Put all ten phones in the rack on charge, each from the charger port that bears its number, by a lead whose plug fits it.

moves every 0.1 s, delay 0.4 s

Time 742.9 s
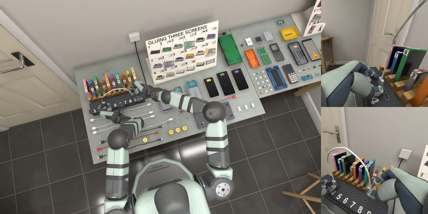C574 R467772349439577482471500596002t513530604i513550605m506537555r492535549e561705303 L427793335470550581595506531012t512478604i513443606m505464562r492466555e464717276

R494480503 L503487481499502500500
R495486504 L501491487498507500500
R496491505 L499493492497511500500
R496495504 L498495494496513501500
R496496503 L498494494496514501500
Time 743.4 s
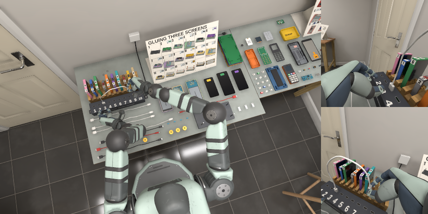C574 R464761350439577482471500596002t512529604i513550605m506537555r492535549e558700301 L430785323471550581595506531012t512478604i513443606m505464562r492466556e466706273

R497495503 L499494494496514500500
R498495503 L498495494496514500500
R497495503 L498495495495514501500
R496496503 L498495495495514501500
R496497503 L498495496496514500500
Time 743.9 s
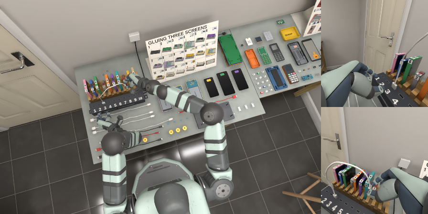C574 R462757353439577482471500596002t512529604i513550605m506537555r492535549e556700300 L430782320488555582599508510012t512478604i513443606m505464562r492466556e460698270

R497497503 L498496496496514500500
R498496503 L499496496496514500500
R498496503 L499497495496514501500e472483480
R498497503 L499497496496514501500
R498497503 L499497497496514501500
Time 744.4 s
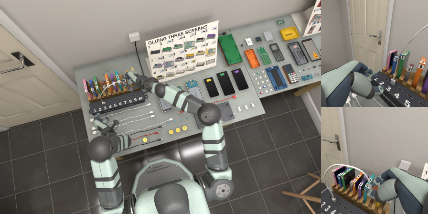C574 R460755355439577482471500596002t512529604i513550605m506537555r492535549e553700300 L429780318507562578598508484012t512478604i513443606m505464562r492466556e449689263

R499498503 L499497498496514500500
R498497503 L499497498496514500500
R498498503 L500497498496515500500
R498498502 L500497498496515501500
R499498502 L500497499496515501500
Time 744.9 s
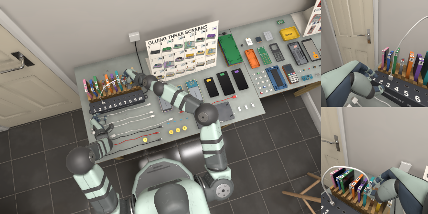C574 R459754357439577482471500596002t512529604i513550605m506537555r492535549e551701300 L429779316523567571593508463012t512478604i513443606m505464562r492466556e438683254

R500498503 L500498499496515501500
R500499503 L500497499496515501500
R500499503 L499497499496514501500
R500499502 L499498500496512500500
R501499501 L500499500497511500500
